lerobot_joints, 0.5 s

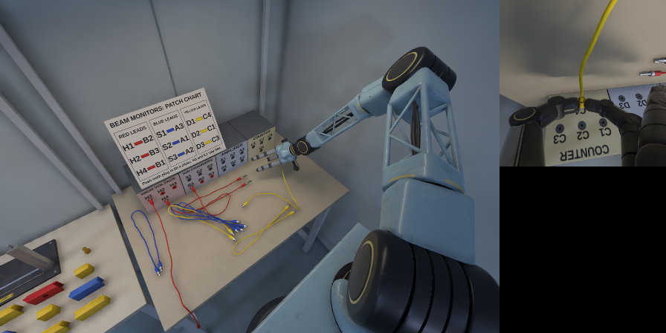R joints 65 78 29 93 -59 -10 -85, 714 -421 72, 64 7 -76, 8 98 16, 5, tips 0 -17 159, 30 120 161, 0 12 162, -30 126 155. Torso joints 816. Camera 142 217 952, 51 -42 -75, -64 -77 0
{"j1.pos": 65.3, "j2.pos": 77.9, "j3.pos": 29.4, "j4.pos": 92.9, "j5.pos": -58.5, "j6.pos": -9.8, "j7.pos": -85.5, "grip.pos": 4, "thumb_x.pos": 0.0, "thumb_y.pos": -16.8, "thumb_z.pos": 158.8, "index_x.pos": 30.3, "index_y.pos": 119.9, "index_z.pos": 161.2, "middle_x.pos": 0.0, "middle_y.pos": 11.9, "middle_z.pos": 161.8, "ring_x.pos": -30.3, "ring_y.pos": 126.2, "ring_z.pos": 155.5, "t1.pos": 815.7}

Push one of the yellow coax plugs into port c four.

{"j1.pos": 66.8, "j2.pos": 87.0, "j3.pos": 38.9, "j4.pos": 82.4, "j5.pos": -64.9, "j6.pos": 0.0, "j7.pos": -87.2, "grip.pos": 0, "thumb_x.pos": 0.0, "thumb_y.pos": 0.3, "thumb_z.pos": 147.5, "index_x.pos": 30.3, "index_y.pos": 125.9, "index_z.pos": 155.4, "middle_x.pos": 0.0, "middle_y.pos": -15.2, "middle_z.pos": 142.3, "ring_x.pos": -30.3, "ring_y.pos": 126.5, "ring_z.pos": 155.8, "t1.pos": 817.8}
